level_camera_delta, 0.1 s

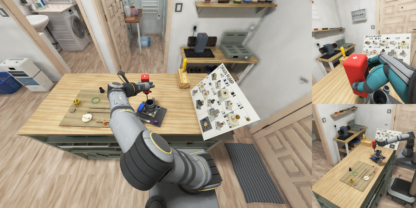R -56 433 466, 1 63 78, 100 -3 1, 36, tips 14 13 105, 20 61 105, 5 61 105. Base. Head 0 53. Camera 674, 0 80 60, 100 0 0

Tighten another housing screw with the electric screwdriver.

R500502500500500500485t503531491i498486496m500484494 B500500500 E501500
